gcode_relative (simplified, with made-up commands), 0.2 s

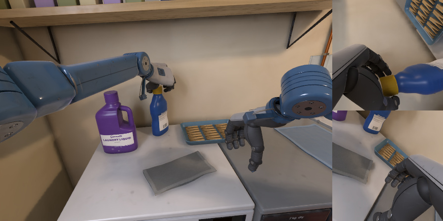R 620 4 119, 1 0 -100, 99 13 1, 85, tips 22 13 177, 30 120 178, 5 120 178, -18 121 173, -39 124 155. L 1016 259 245, 79 22 -57, -27 96 0, 59, tips 22 -28 176, 30 -107 178, 5 -109 178, -18 -111 173, -39 -113 155. Camera 206 256 471, 92 -4 -39, -6 -100 -6

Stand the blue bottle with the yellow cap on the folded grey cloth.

T1 G91 G1 X0.0 Y-0.1 Z0.0 A0.0 B0.0 C0.0 S85.9
T2 G91 G1 X0.0 Y0.2 Z-0.2 A0.0 B0.0 C0.0 S65.3
